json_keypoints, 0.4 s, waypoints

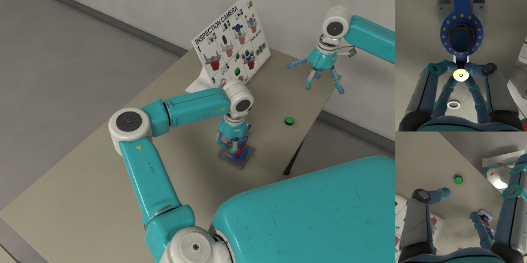R 498 -276 219, 0 0 -100, -55 84 0, 50, tips 0 -32 123, 93 0 111, 0 32 123, -95 0 110. L 405 40 114, 0 0 -100, -14 -99 0, 20, tips 0 16 124, 17 0 123, 0 -17 124, -17 0 123. Camera -109 305 897, 60 -18 -78, -29 -96 0
{"right": {"points": [497.9, -275.8, 339.2, 517.3, -304.9, 219.2, 478.9, -246.2, 219.2], "thumb": [0.0, -31.6, 123.2], "index": [93.1, 0.0, 111.3], "middle": [0.0, 31.9, 123.3], "ring": [-94.9, 0.0, 109.8]}, "left": {"points": [405.4, 40.4, 233.9, 402.6, 20.5, 113.9, 408.3, 60.0, 113.9], "thumb": [0.0, 16.5, 123.6], "index": [17.2, 0.0, 123.4], "middle": [0.0, -16.8, 123.7], "ring": [-16.5, 0.0, 123.3]}}

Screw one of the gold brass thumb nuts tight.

{"right": {"points": [498.1, -275.7, 339.5, 517.6, -305.0, 219.5, 479.0, -246.0, 219.5], "thumb": [0.0, -31.2, 123.1], "index": [95.7, 0.0, 108.7], "middle": [0.0, 31.5, 123.3], "ring": [-95.9, 0.0, 109.3]}, "left": {"points": [406.2, 40.7, 233.9, 396.8, 31.7, 114.0, 415.3, 49.7, 113.9], "thumb": [0.0, 8.3, 119.8], "index": [7.4, 0.0, 119.3], "middle": [0.0, -5.2, 118.6], "ring": [-6.6, 0.0, 119.2]}}
